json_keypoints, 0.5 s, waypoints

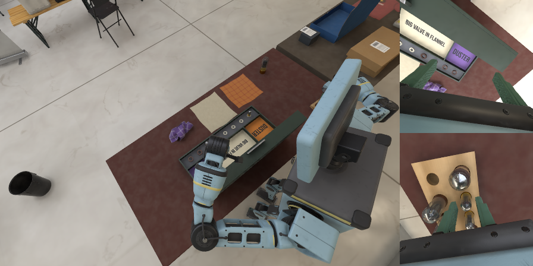R 43 -733 864, 0 0 -100, 94 -34 0, 36. L 397 170 1201, 0 0 -100, 0 100 0, 110. Base. Camera 265 395 2036, 31 -34 -89, -84 -54 -9
{"right": {"points": [43.1, -733.3, 984.1, 16.9, -723.8, 864.1, 69.2, -743.0, 864.1]}, "left": {"points": [397.0, 170.0, 1321.4, 397.0, 234.8, 1201.3, 397.2, 104.8, 1201.5]}, "base": [0.0, 0.0, 0.000]}

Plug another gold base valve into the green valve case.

{"right": {"points": [43.9, -733.1, 970.8, 17.4, -723.8, 850.9, 69.7, -742.9, 850.8]}, "left": {"points": [397.2, 170.3, 1321.3, 397.2, 235.2, 1201.2, 397.5, 105.2, 1201.3]}, "base": [-0.1, 0.0, 0.000]}
